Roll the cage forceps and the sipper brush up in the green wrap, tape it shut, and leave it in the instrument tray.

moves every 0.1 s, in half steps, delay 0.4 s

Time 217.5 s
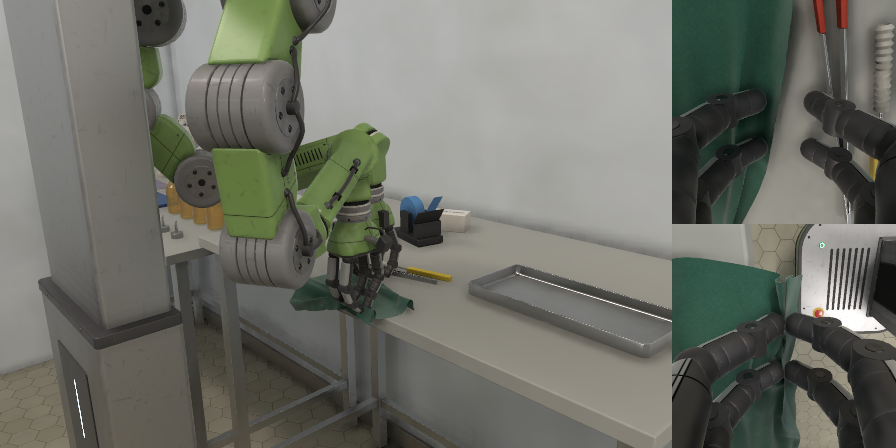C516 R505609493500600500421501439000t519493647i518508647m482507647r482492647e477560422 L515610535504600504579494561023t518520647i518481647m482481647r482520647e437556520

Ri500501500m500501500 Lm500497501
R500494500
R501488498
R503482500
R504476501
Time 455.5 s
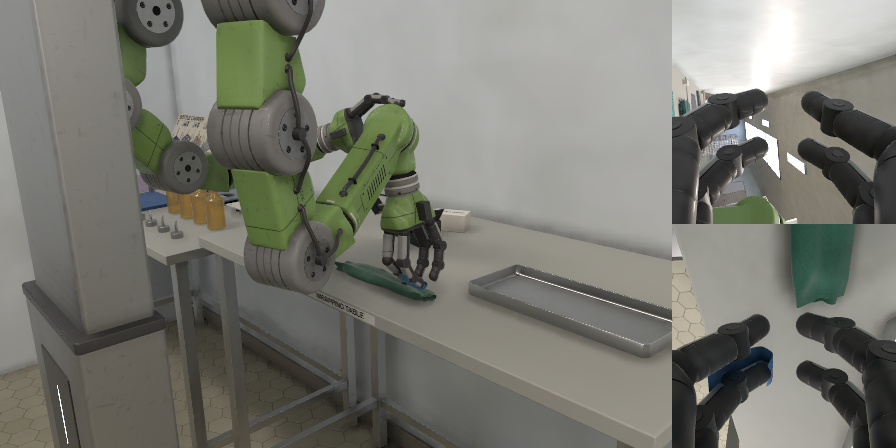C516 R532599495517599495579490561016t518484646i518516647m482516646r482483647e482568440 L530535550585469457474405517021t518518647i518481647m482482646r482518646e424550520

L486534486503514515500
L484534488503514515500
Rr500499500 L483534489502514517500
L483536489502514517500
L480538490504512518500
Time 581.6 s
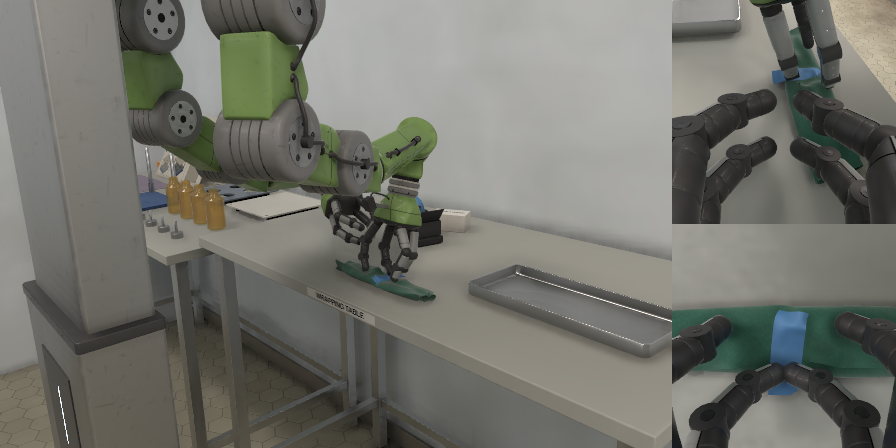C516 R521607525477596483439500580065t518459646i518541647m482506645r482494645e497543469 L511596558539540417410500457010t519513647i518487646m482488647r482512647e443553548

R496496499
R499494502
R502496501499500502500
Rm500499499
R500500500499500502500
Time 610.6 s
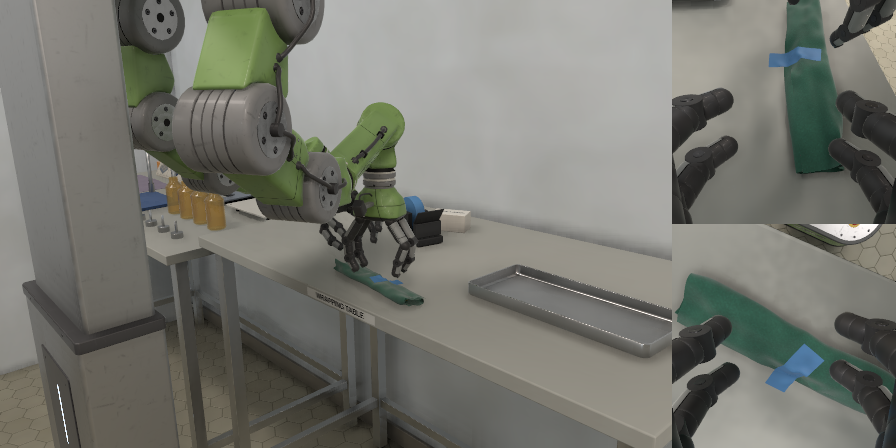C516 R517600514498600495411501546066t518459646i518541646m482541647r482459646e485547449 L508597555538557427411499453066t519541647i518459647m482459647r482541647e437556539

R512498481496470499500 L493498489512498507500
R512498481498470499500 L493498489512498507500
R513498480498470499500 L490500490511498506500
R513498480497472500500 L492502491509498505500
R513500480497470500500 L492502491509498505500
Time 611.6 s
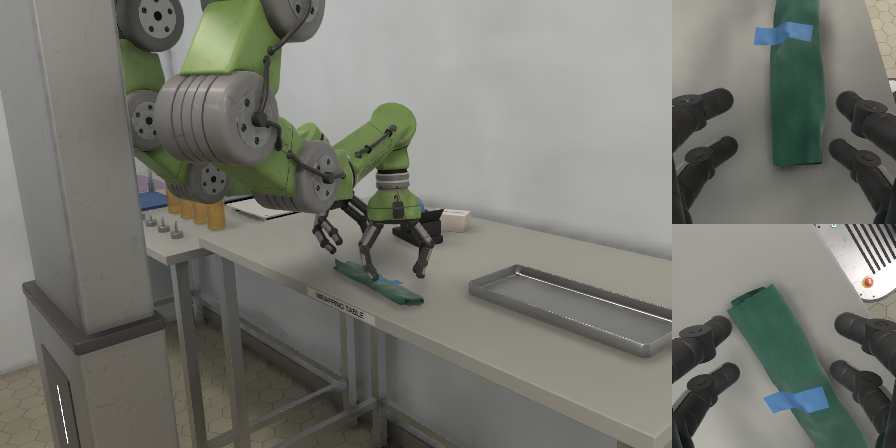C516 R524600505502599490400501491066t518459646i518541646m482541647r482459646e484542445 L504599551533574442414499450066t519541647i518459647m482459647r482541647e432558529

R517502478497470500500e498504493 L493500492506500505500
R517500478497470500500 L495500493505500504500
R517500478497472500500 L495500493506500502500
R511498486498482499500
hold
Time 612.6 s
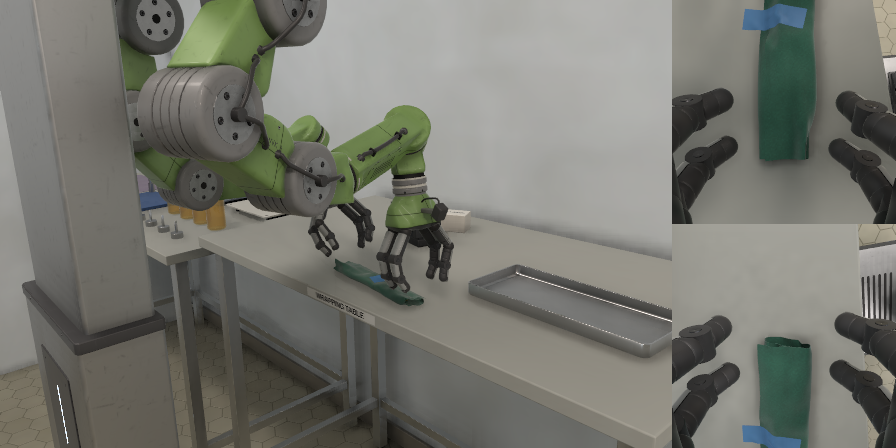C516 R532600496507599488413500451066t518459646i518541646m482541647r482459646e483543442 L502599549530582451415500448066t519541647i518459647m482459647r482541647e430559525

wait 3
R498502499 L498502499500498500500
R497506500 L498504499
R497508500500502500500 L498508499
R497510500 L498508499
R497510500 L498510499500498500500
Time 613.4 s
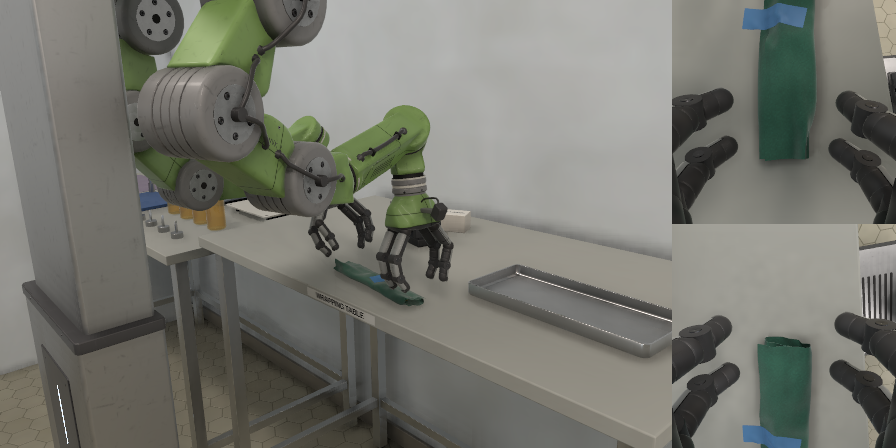C516 R532601496507599488413500451066t518459646i518541646m482541647r482459646e483543442 L502599549530582451415500448066t519541647i518459647m482459647r482541647e430559525

R497510500 L498510499
R497512500500502500500 L498512499
R497514500 L498512499500498500500
R497514500 L500512497
R497514500501502498500 L500512497
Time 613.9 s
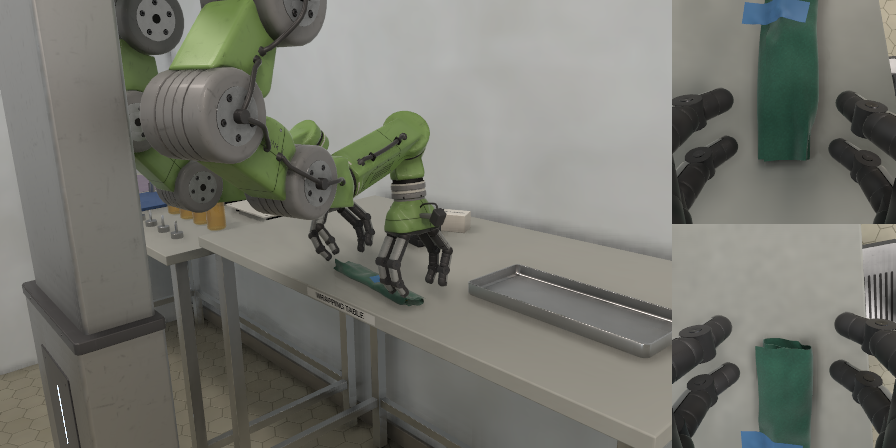C516 R532603497507599488413500452066t518459646i518541646m482541647r482459646e483544442 L502602549530582451415500447066t519541647i518459647m482459647r482541647e429560525

R497514500 L500510497500498500500
R497512500 L498510499
R497510500 L498510499
R497510498502502501500 L500510497
R498510499 L500508497500498500500
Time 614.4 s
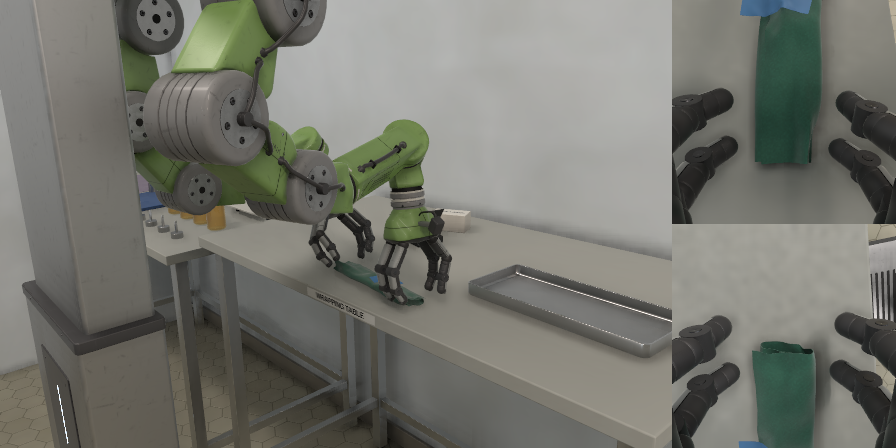C516 R532607497507599487412500453066t518459646i518541646m482541647r482459646e483545442 L502605549531582451416499446066t519541647i518459647m482459647r482541647e429561524

R498508499
L498502499
hold
hold
hold
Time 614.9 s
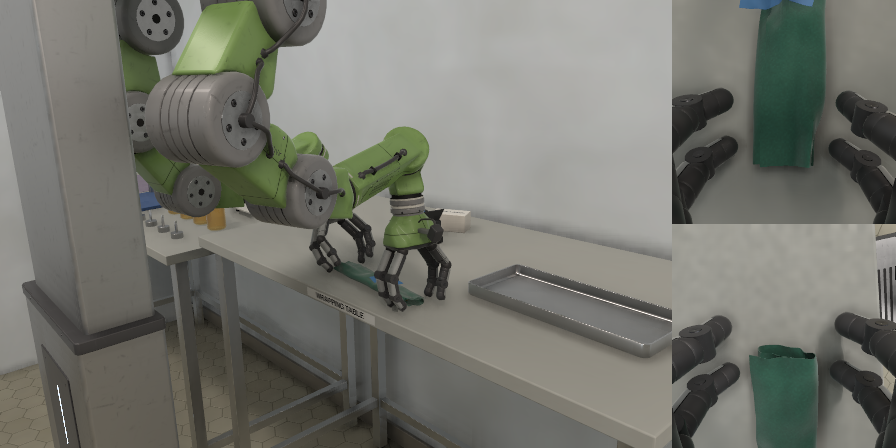C516 R531610498506599488411500454066t518459646i518541646m482541647r482459646e483547442 L502608548531582452417499444066t519541647i518459647m482459647r482541647e428562524

Rt500505500i500495500m500495500r500505500 Lt500495500i500505500m500505500r500495500
hold
Rt500505500i500495500m500495500r500505500 Lt500495500i500505500r500495500
Rt500505500i500495500m500495500r500505500 Lt500495500i500505500m500505500r500495500
Rt500505500i500495500m500495500r500505500 Lt500494500i500505500m500505500r500495500
Rt500504500i500495500m500495500r500505500 Lt500494500i500505500m500505500r500495500
Rt500504500i500495500m500495500r500505500 Lt500494500i500505500m500505500r500495500
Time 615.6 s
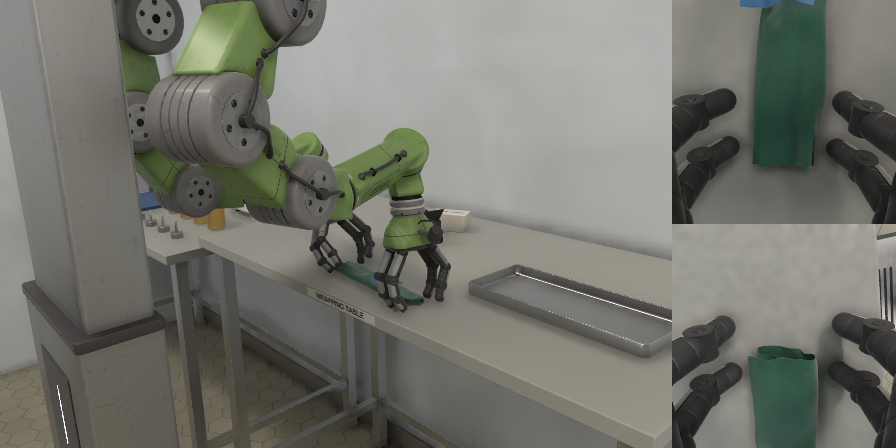C516 R531610498506599488411500454059t518463646i518538646m482538647r482462646e483547442 L502608548532582452417499444059t519538647i518462647m482461647r482538647e428562524

Rt500504500i500495500m500495500r500505500 Lt500494500i500505500m500505500r500495500
Rt500504500i500495500m500495500r500505500 Lt500493500i500505500m500505500r500495500
Rt500504500i500495500m500494500r500505500 Lt500493500i500505500m500505500r500494500
Rt500504500i500495500m500494500r500505500 Lt500493500i500505500m500505500r500494500
Rt500504500i500495500m500494500r500505500 Lt500494500i500505500m500505500r500494500
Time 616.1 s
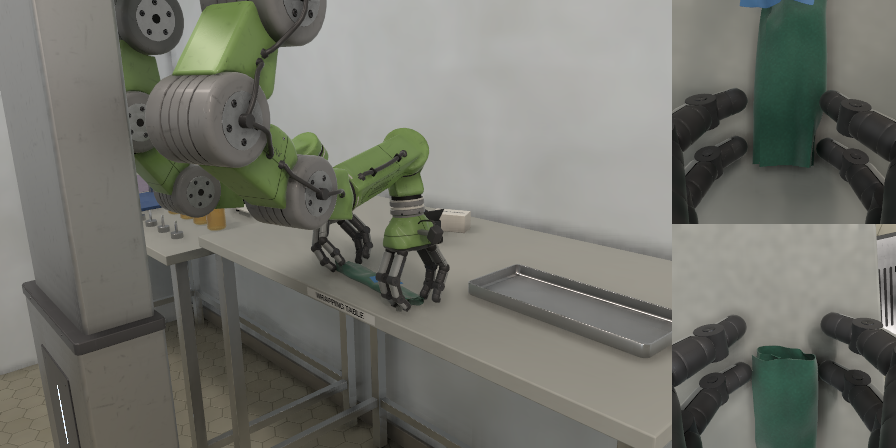C516 R531610498506599488411500454046t518469646i518531646m482532647r482469647e483547442 L502608548532582452417499444044t519529647i518469647m482467647r482531647e428562524

Rt500504500i500495500m500494500r500505500 Lt500494500i500505500m500505500r500494500
Rt500504500i500495500m500494500r500505500 Lt500494500i500505500m500505500r500494500
Rt500504500i500495500m500494500r500505500 Lt500494500i500505500m500506500r500494500
Rt500504500i500495500m500494500r500505500 Lt500494500i500505500m500505500r500494500
Rt500504500i500495500m500494500r500505500 Lt500494500i500505500m500506500r500494500
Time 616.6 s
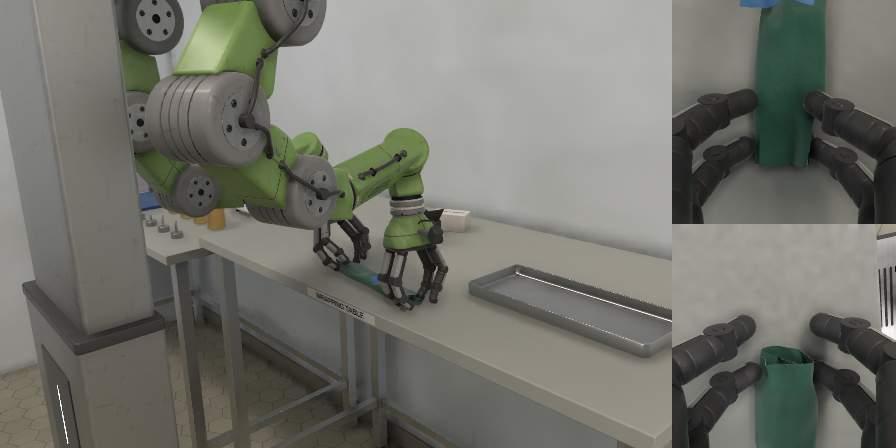C516 R531610498506599488411500454032t518475646i518524646m482524647r482476647e483547442 L502608548532582452417499444026t519519647i518476647m482473647r482523647e428562524

Rt500504500i500495500m500494499r500505500 Lt500494500i500505500m500506500r500494500
Rt500504500i500495500m500494499r500505500 L498500499t500494500i500505500m500506500r500494500
Rt500504500i500495500m500494500r500505500 Lt500493500i500505500m500506500r500494500
Rt500504500i500495500m500495500r500505500 Lt500494499i500505500m500506500r500494499
Rt500504500i500495500m500495500r500506500 Li500505500m500506500r500493499
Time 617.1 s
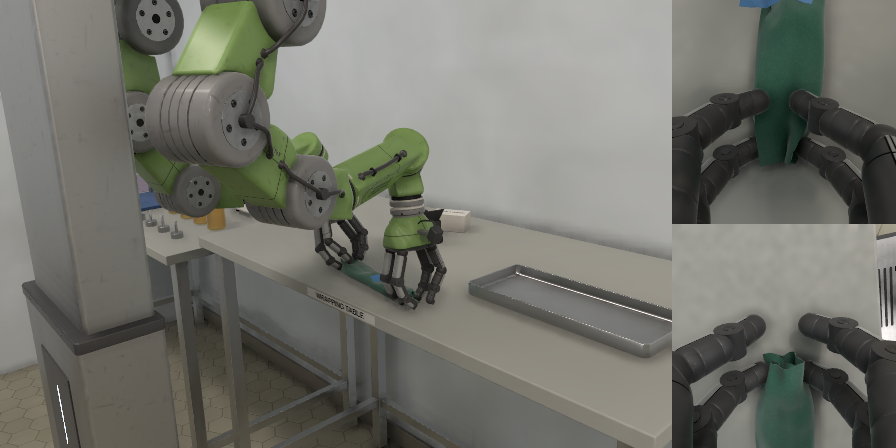C516 R531610498506599488411500454017t518482646i518516646m482515647r482484647e483547442 L502608548531582452417499444008t519509647i518484647m482480647r482515647e428562524

Rt500504500i500495500m500494499r500506499 Li500506499m500506499r500494499
Rt500504500i500495500m500494499r500506499 Li500507499m500506499r500494499
R498500499t500504500i500495500m500494499r500506499 Li500507499m500506499r500494499
Rt500504500i500495500m500494499r500506499 Li500507499m500506499r500494499
Rt500505500i500494500m500498499r500502499 Li500508499m500507499r500496499
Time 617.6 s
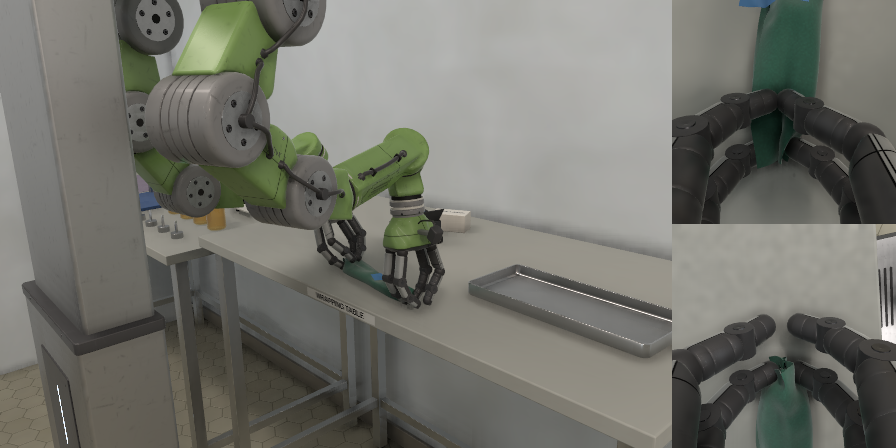C516 R531610498506599488411500454005t518488646i518510647m482509647r482489647e483547442 L502608548531582452417499444000t519502647i518489647m482487647r482508647e428562524

Rt500505500 Li500509498m500503499r500498499
Rt500506500 Lt500495497i500508496m500507497r500493497
Rt500506499i500495498m500497499r500503499 Lt500489494i500515492m500514493r500485493
Rt500507497i500488495m500491497r500509497 Lt500484492i500522488m500521490r500478489
Rt500512494i500481491m500483493r500517493 Lt500483491i500524487m500523488r500476487
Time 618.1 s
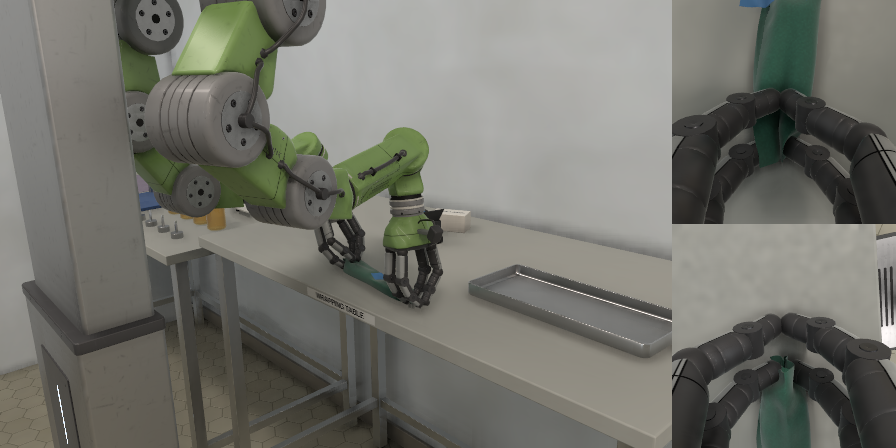C516 R531610498507599488411500454000t518492647i518505648m482508648r482491648e483547442 L502608549532582452417499444000t519503648i518491649m482489648r482506648e428562524

Rt500516491i500474486m500477489r500523489
Rt500517491i500474485m500476488r500523488
Rt500516491r500523488
Rm500477488
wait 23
R500498500 L500498500
R500496500 L500496500
R500494500 L502494501
R502492501 L500492500t500488494i500518491m500517492r500482491
R502492501 L500490500t500491496i500513494m500512495r500487494
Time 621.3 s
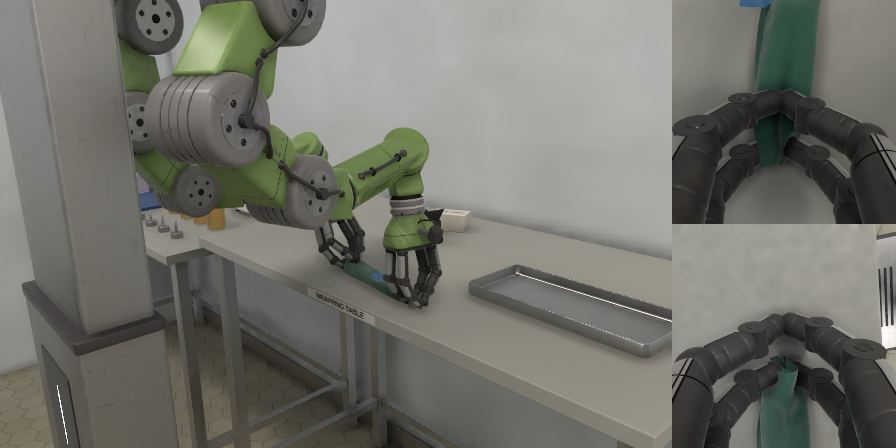C516 R531610498506599488411500454000t518495647i518505649m482507647r482492647e483547442 L502608548531582452417499444000t519503647i518492648m482489647r482506647e428562524

R502490501 L500490500t500490495i500515493m500514494r500485493
R501490498 L502490501t500488495i500517492m500517493r500483492
R503490500 L503490500t500487494i500519491m500519492r500481491
R503490500 L503490500t500485493i500521490m500521491r500479490
R502490501 L502490501t500484492i500523488m500522489r500478488
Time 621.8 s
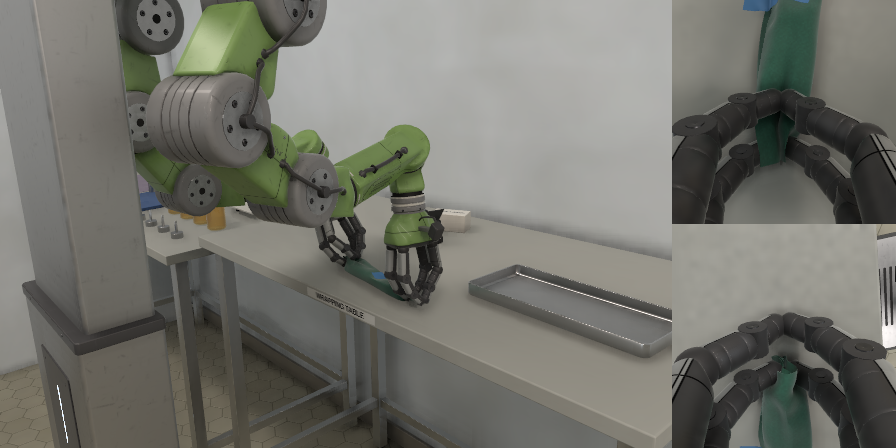C516 R532609498506599488411500454000t518495647i518505649m482507647r482492647e483546442 L503606549531582452417499444000t519503647i518492648m482489647r482506648e429562524

R500492500 L500490500t500484491i500524487m500523488r500477487
R502492501 L500490500
R502492501 L500492500
R500492500 L502494501
hold
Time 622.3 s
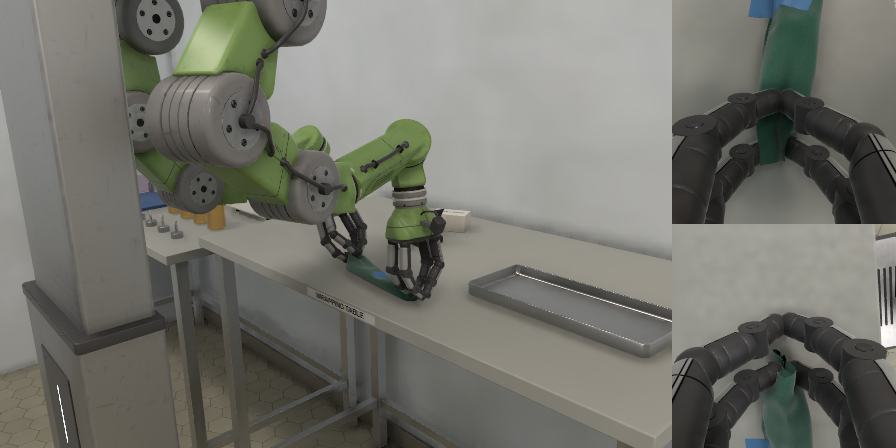C516 R532606498506599488411500454000t518495647i518505649m482507647r482492647e484546443 L504604549531582452417499444000t519502647i518492648m482489648r482506648e429561525

hold
hold
hold
hold
hold
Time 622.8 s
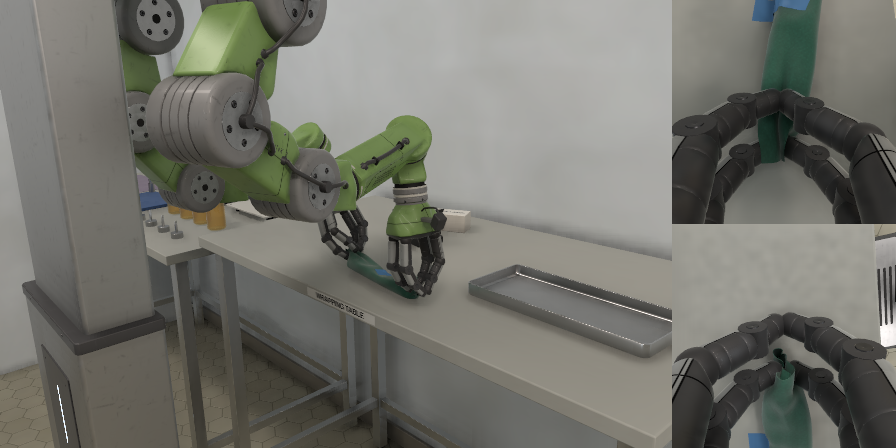C516 R533605499506599488411500454000t518495647i518505649m482507647r482492647e484545443 L504603550531582452417499444000t519502647i518492648m482489648r482506648e430560526

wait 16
R500498500 L501498498
R503496502 L503496500
R503496502 L503496502
R504496501 L503496502
R504496501 L506494502
R506496502 L506494502
R508496503 L505494504
R508496503 L506494505
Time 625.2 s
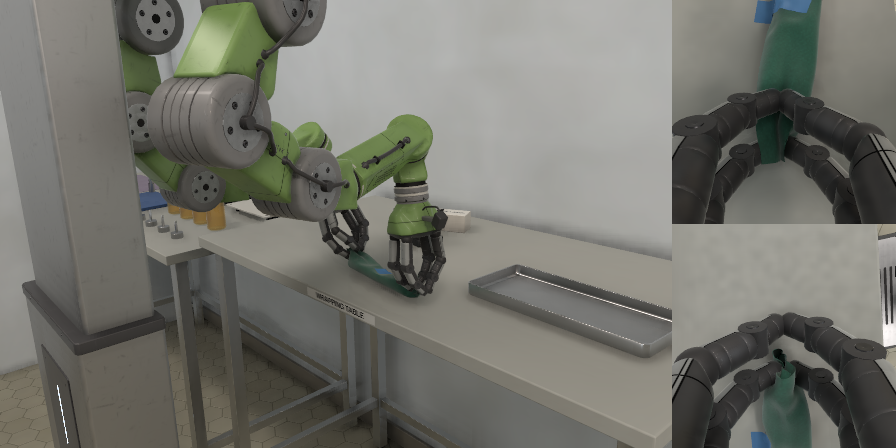C516 R533605499506599488411500454000t518495647i518505649m482507647r482492647e485545444 L505603550531582452417499444000t519502647i518492648m482489647r482506648e430560526

R506494505 L508494503
R506496505 L508494503
R508496503 L506496502
R506494502 L508496503
R506494502 L505496504
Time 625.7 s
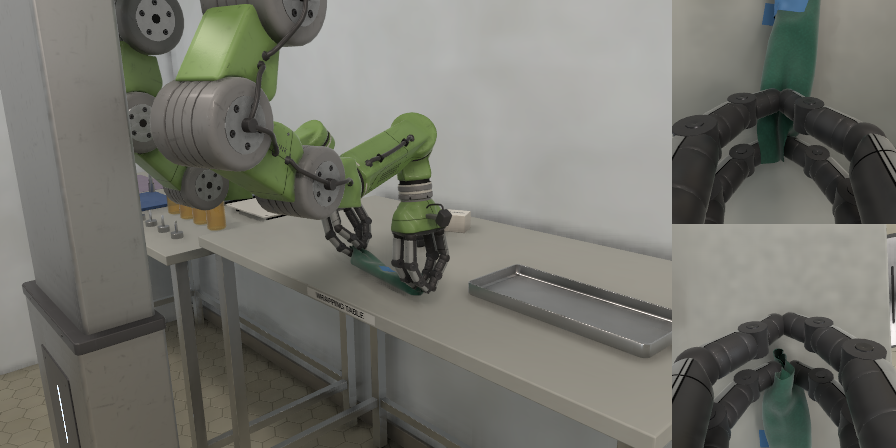C516 R535604500506599488411500454000t518495647i518505649m482507647r482492647e486544446 L506602551531582452417499444000t519502647i518492648m482489647r482506648e432560527

R506494502 L503494502
R504496501 L503496502
R502496501 L503496502
hold
R500498500
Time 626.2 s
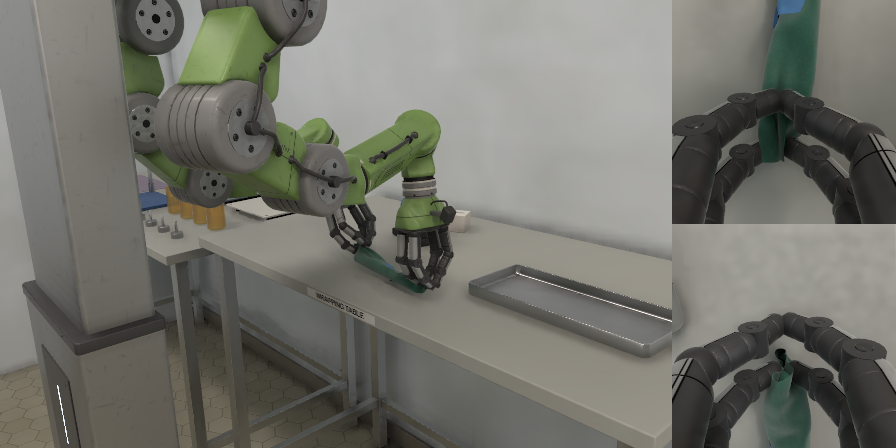C516 R537603501506599488411500454000t518495647i518505649m482507647r482492647e487544447 L509601552531582452417499444000t519502647i518492648m482489647r482506648e434559529

hold
hold
hold
hold
hold
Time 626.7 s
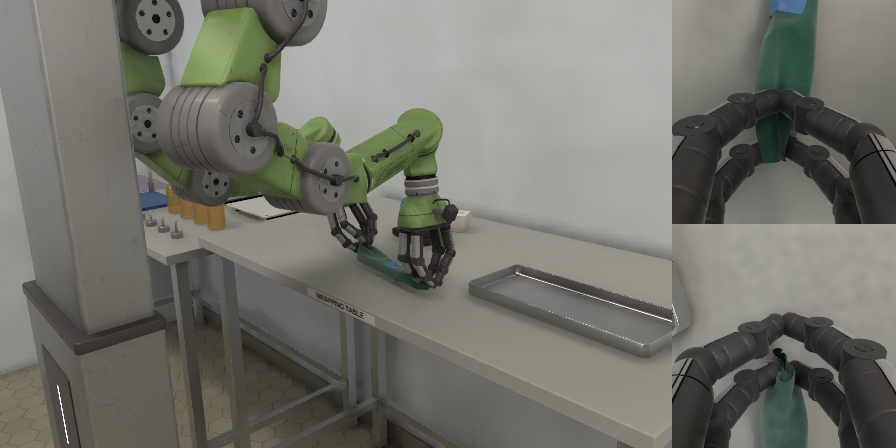C516 R538602502506599488411500454000t518495647i518505649m482507647r482492647e488544448 L509600553531582452417499444000t519502647i518492648m482489647r482506648e434559530

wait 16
R500502500 L501502498
R503504502 L504504501
R506506502 L506506502
R506506502 L503506502
R503504502 L503506502
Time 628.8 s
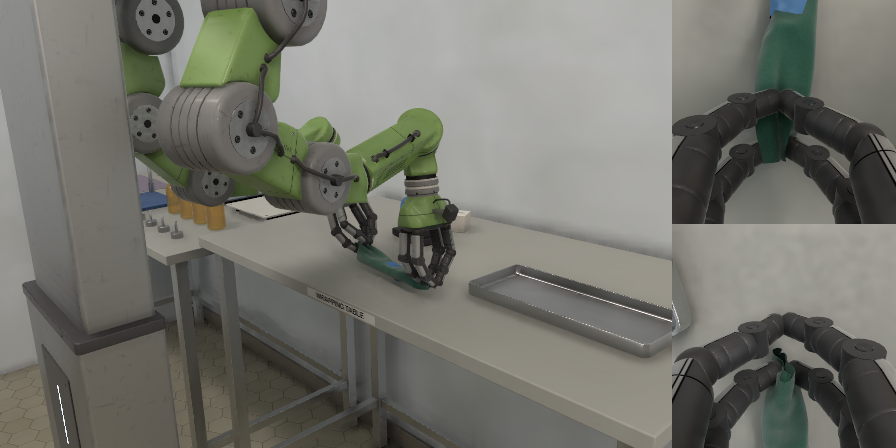C516 R538602502506599488411500454000t518495647i518505649m482507647r482492647e488544448 L509600553531582452417499444000t519502647i518492648m482489647r482506648e434559530

R503504502 L503504502
R504504501 L506502502
R504502501 L506502502
R505500504 L506500502
R505500504 L503500502
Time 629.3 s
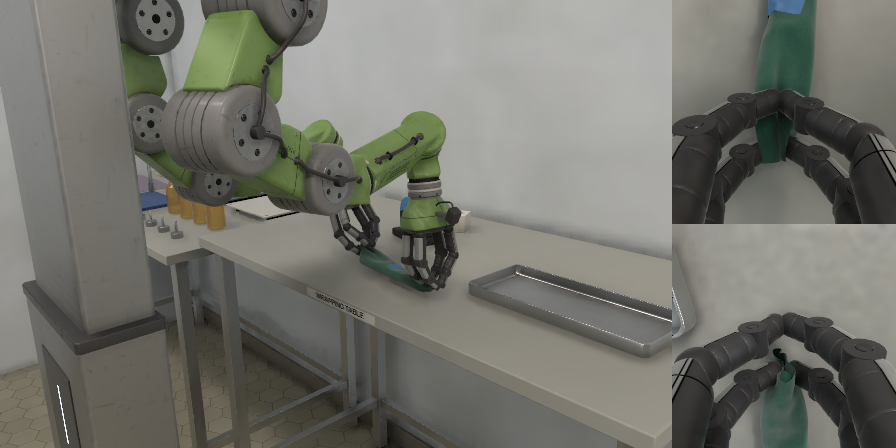C516 R540604503506599488411500454000t518495647i518505649m482507647r482492647e489544449 L511602554531582452417499444000t519502647i518492648m482489647r482506648e435559530

R505500504 L505498504
R505500504 L505498504
R506500502 L505498504
R506500502 L503500502
R506500502 L503500502
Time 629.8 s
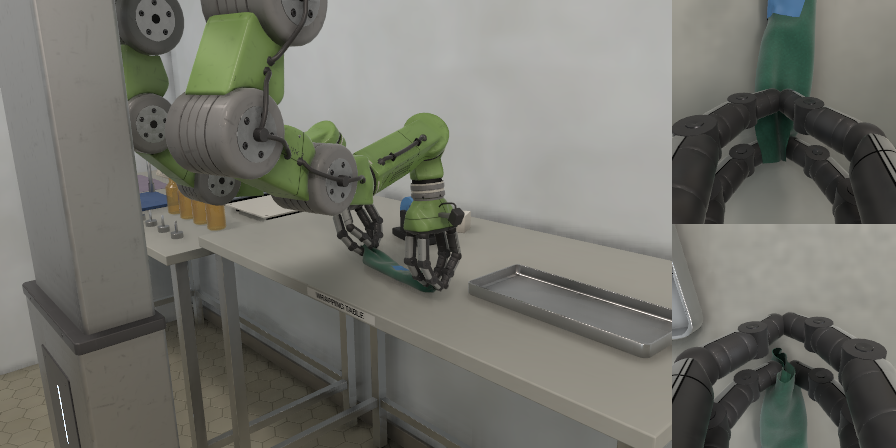C516 R541605504506599488411500454000t518495647i518505649m482507647r482492647e490545450 L512603555531582452417499444000t519502647i518492648m482489647r482506648e437559532

R505498504 L506498502
R505498504 L506498502
R505498504 L506498502
R503500500
hold
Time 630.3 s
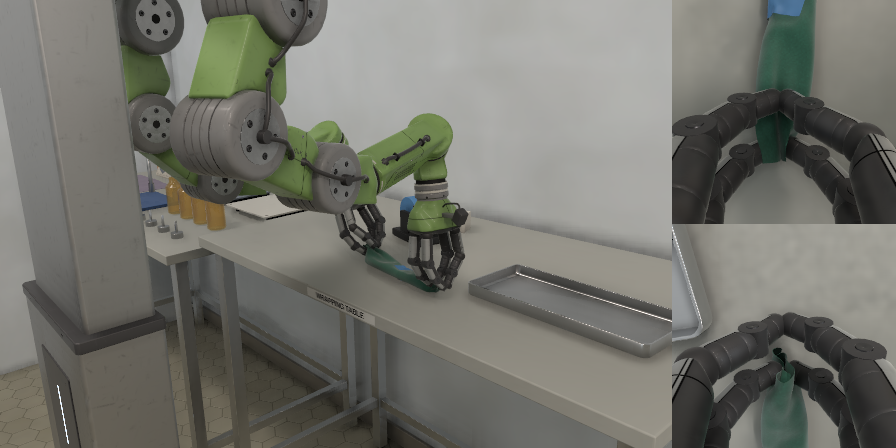C516 R543605505506599488411500454000t518495647i518505649m482507647r482492647e491545452 L514603556531582452417499444000t519502647i518492648m482489647r482506648e438558533

hold
R498498499
hold
hold
hold
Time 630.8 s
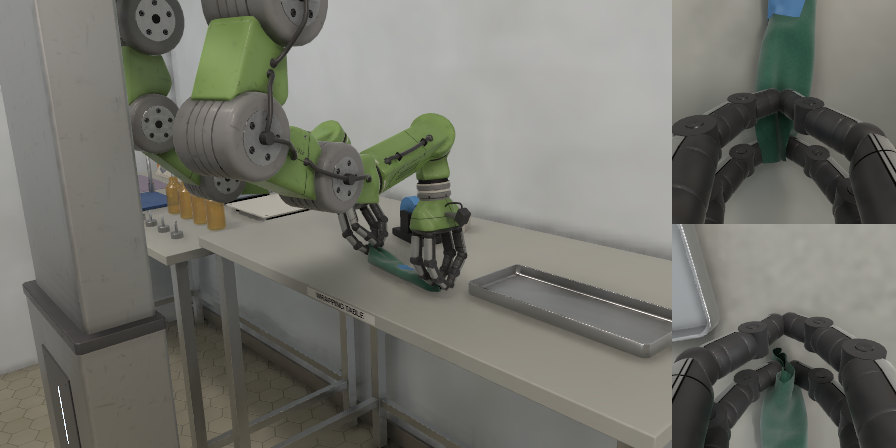C516 R544605506506599488411500454000t518495647i518505649m482507647r482492647e492545453 L515603556531582452417499444000t519502647i518492648m482489647r482506648e439558534

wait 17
R500496500 L500496500
R503494500 L502494501
R504494501 L503494502
R503494502 L506494502
R502492501 L503492502
R502490501 L502492501
R503492500 L502492501
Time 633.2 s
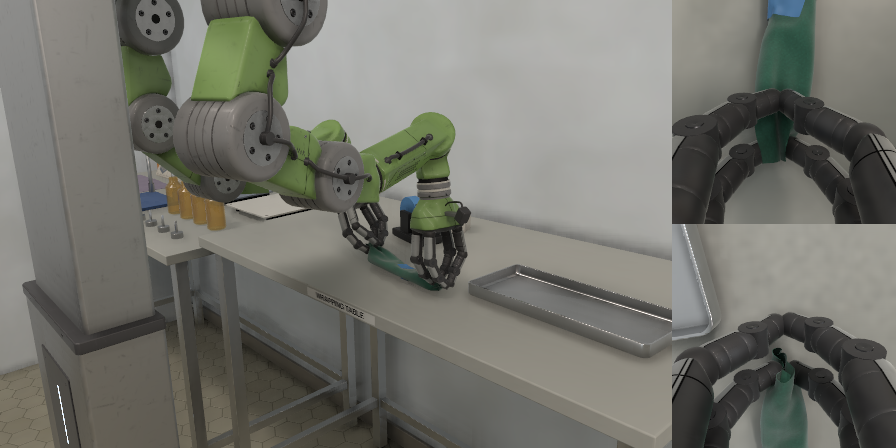C516 R545605506506599488411500454000t518495647i518505649m482507647r482492647e493544453 L515602557531582452417499444000t519502647i518492648m482489647r482506648e440558534

R503492502 L503490502
R503490502 L503488502
R503490502 L503490502
R503490502 L503490502
R503488502 L503488502
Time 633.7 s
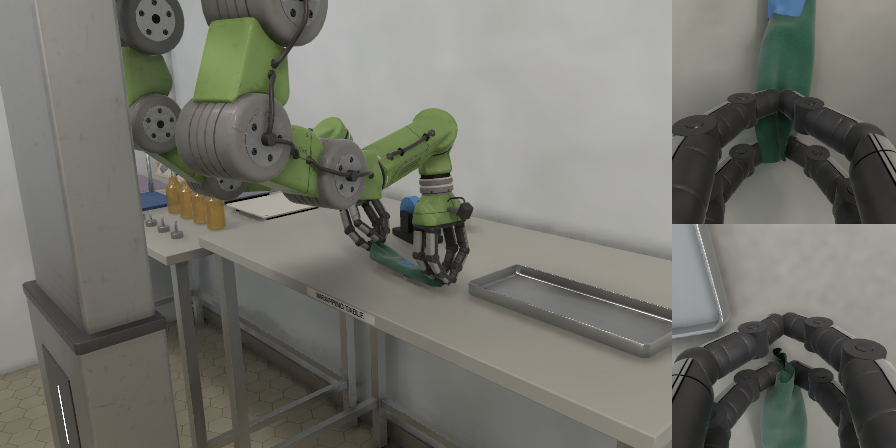C516 R545603507506599488411500454000t518495647i518505649m482507647r482492647e493544454 L517601557531582452417499444000t519502647i518492648m482489647r482506648e441557535

R503486502 L503486502
R502486501 L502486501
R502486501 L502486501
R502486501 L503484502
R503484500 L503484502
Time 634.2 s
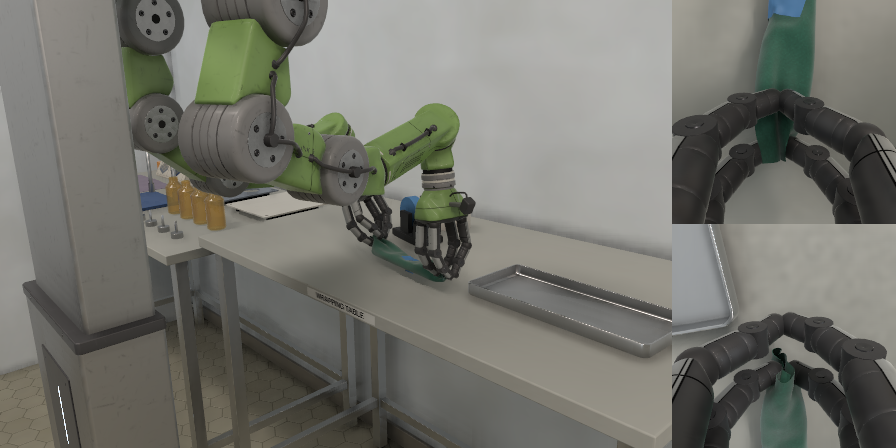C516 R547601508506599488411500454000t518495647i518505649m482507647r482492647e494542455 L518599558531582452417499444000t519502647i518492648m482489647r482506648e442556536

R503484500 L504484501
R504482501 L503482500
R503484502 L502482501
R502488501 L500488500
hold
